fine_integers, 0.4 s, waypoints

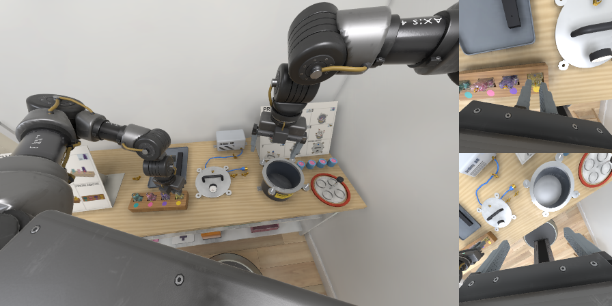R 456 -34 1134, 0 0 -100, 0 -100 0, 110. L 358 315 874, 5 2 -100, -3 -100 -2, 17. Base. Camera 125 19 1490, 62 16 -77, 25 -97 0
45585,-3385,113431,31416,2,-3,11000,35765,31544,87422,-31238,459,-775,1710,0,0,0

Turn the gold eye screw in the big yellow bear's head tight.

45579,-3372,113428,31412,3,24,11000,35797,31516,87444,-31240,528,-769,91,-9,16,2
